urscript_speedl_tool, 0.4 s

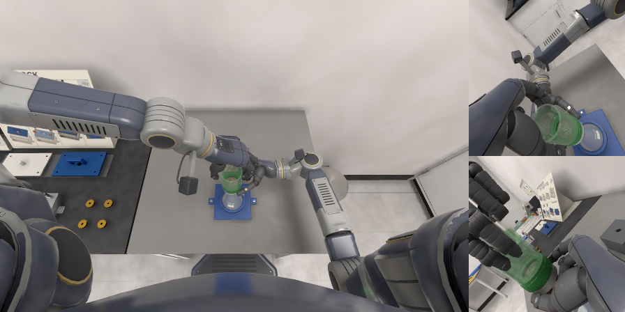R -2 550 219, -73 15 -66, -67 0 74, 30, tips 16 17 124, 15 79 125, 6 45 63, -10 43 56, -22 42 51. L -5 468 216, -1 100 0, -99 -1 -17, 69, tips 15 -4 125, 24 -88 126, 7 -89 125, -10 -40 66, -21 -40 60. Base. Head 0 60. Camera 703, 0 87 50, 100 0 0

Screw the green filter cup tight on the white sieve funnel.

speedl(in_tool([0.000, 0.001, 0.001, 0.00, 0.00, 0.00]), a=5) # right
rq_move(217) # right
set_thumb([0.000, 0.000, 0.000]) # right
set_index([0.000, 0.000, 0.000]) # right
set_middle([0.000, 0.000, 0.000]) # right
set_ring([0.000, 0.000, 0.000]) # right
set_little([0.000, 0.000, 0.000]) # right
speedl(in_tool([0.000, 0.001, 0.000, -0.01, 0.01, -1.26]), a=5) # left
rq_move(74) # left
set_thumb([0.000, -0.003, 0.000]) # left
set_index([0.000, 0.004, 0.000]) # left
set_middle([0.000, 0.004, 0.000]) # left
set_ring([0.000, 0.000, 0.000]) # left
set_little([0.000, 0.000, 0.000]) # left
set_base([0.000, 0.000, 0.000])
set_head([0.00, 0.00])
